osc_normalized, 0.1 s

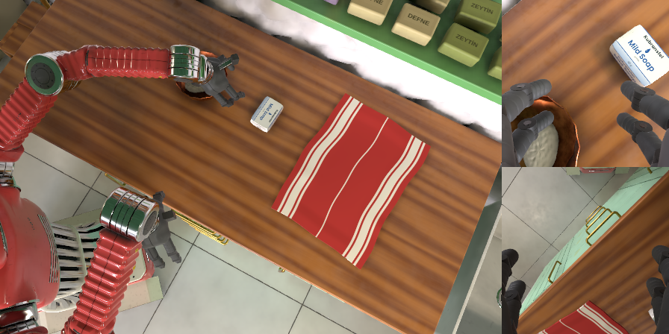R 534 -100 256, 0 0 -100, 0 100 0, 126, tips 18 -74 147, 18 74 147, -18 74 147, -18 -74 147. L 790 258 113, 45 10 -89, 6 -99 -8, 68, tips 19 42 147, 18 -42 147, -18 -42 147, -18 42 147. Camera 698 -246 1159, 7 24 -97, 96 -29 0

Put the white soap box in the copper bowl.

[0.000, 0.000, 0.000, 0.000, 0.000, 0.000, -1.00, 0.000, 0.000, 0.000, 0.000, 0.000, 0.000, 0.000, 0.000, 0.000, 0.000, 0.000, 0.000, 0.081, -0.089, -0.014, -0.012, -0.095, 0.137, -0.08, 0.000, 0.000, 0.000, 0.000, 0.000, 0.000, 0.000, 0.000, 0.000, 0.000, 0.000, 0.000]
